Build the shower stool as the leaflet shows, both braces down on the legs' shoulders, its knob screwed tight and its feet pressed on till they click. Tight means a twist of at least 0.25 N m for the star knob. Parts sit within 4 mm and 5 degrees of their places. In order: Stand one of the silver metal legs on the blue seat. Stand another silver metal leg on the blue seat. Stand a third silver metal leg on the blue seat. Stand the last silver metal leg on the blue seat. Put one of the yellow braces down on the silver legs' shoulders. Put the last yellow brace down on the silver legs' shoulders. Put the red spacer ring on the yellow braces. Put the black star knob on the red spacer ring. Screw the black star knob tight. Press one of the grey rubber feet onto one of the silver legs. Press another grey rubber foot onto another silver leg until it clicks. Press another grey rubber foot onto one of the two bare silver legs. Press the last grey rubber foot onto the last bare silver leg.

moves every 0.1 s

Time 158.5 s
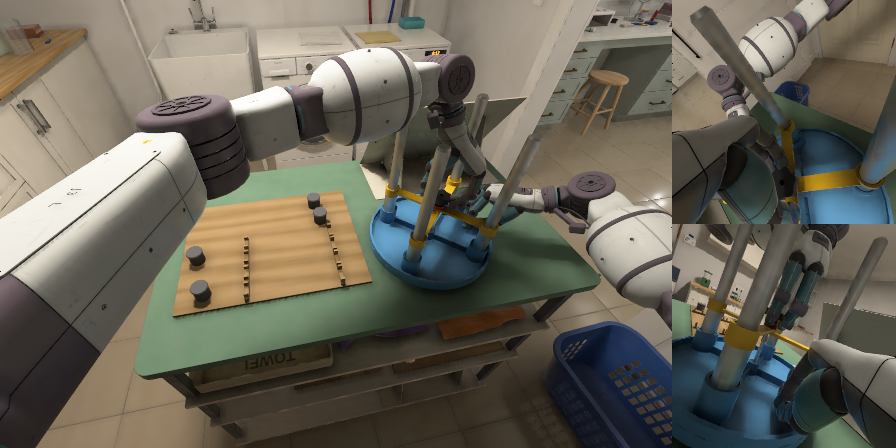C546 R590645386455589507424458550000t520555651i530565655m506561652e631603262 L560613380474597500405474517052t522478653i530405654m506406654e452554338 E506546

L502500504498451499500t500495500i499504500m500504500e473494502
L501500504499453499500t500494500i500509500e474491501
L500500503500455499500t500494500i500511500m500511500e478488501
L500501502501456499500t500496500i500504500m500504500e483499500
L500501502501456499500t500499500i500501500m500499500e489521497
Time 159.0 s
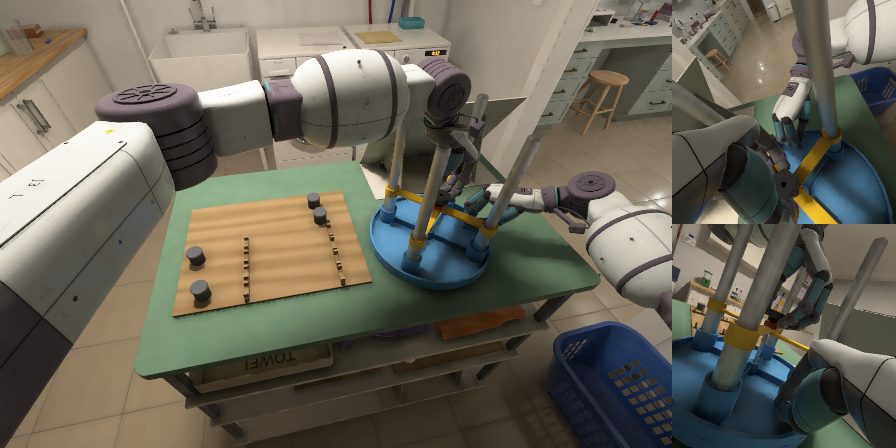C546 R590645386455589507424458550000t520555651i530565655m506561652e631603262 L560613381482597481418475449040t521474653i530412655m506414654e441551339 E506546

L501502502501458499500t501494499i500503499m500499500e497538494
L500501502501466499500t503488498i500507498m500502499
L501501502501480500500t502485497i500508498m500504499
L502500501501508501500t502484497i500509498m500505499e500488503
L503501500500533501500
